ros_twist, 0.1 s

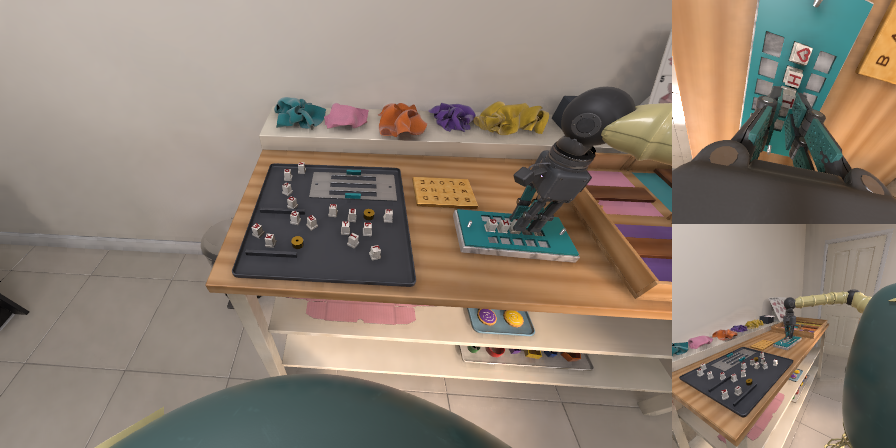R 682 -184 900, 0 0 -100, 96 26 0, 15. Camera 124 29 1354, 63 26 -73, 37 -93 0

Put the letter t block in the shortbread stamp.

twist: {linear: {x: 0.001, y: -0.003, z: -0.023}, angular: {x: 0.00, y: 0.00, z: 0.00}}
gripper: {position: 0.009}
